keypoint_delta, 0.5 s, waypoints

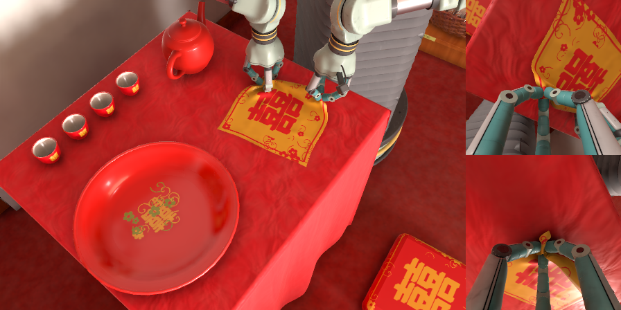R 26 820 767, 0 100 -5, 93 -2 -36, 9, tips 0 -13 142, 10 5 142, -12 6 143. L 157 773 675, -18 98 -2, -84 -17 -51, 1, tips 0 9 143, 7 -3 142, -7 -4 142. Camera 831, -6 83 55, 100 7 0

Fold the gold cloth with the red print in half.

R500503490498499504506499500t500522488i474486480m528484479 L500501500483497490516503510t500481487i474514478m527515477
